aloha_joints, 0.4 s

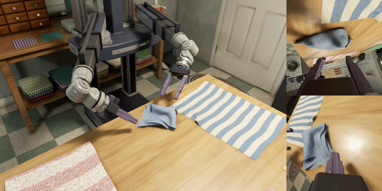R joints 33 125 131 49 -94 -41, 684 -374 851, 36 66 -66, 28 -75 -60, 0. L joints -17 84 88 51 -56 104, 678 -189 886, 34 -78 -52, 94 31 15, 52. Torso joints 520. Camera 1182 -718 1417, -63 49 -60, 61 79 1
[-0.305, 0.084, 0.088, 0.896, -0.971, 1.820, 0.65, 0.582, 0.125, 0.131, 0.848, -1.635, -0.708, 0.00, 0.520]

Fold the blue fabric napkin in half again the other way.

[-0.316, 0.083, 0.087, 0.870, -0.959, 1.937, 0.69, 0.580, 0.127, 0.133, 0.835, -1.659, -0.691, 0.00, 0.520]
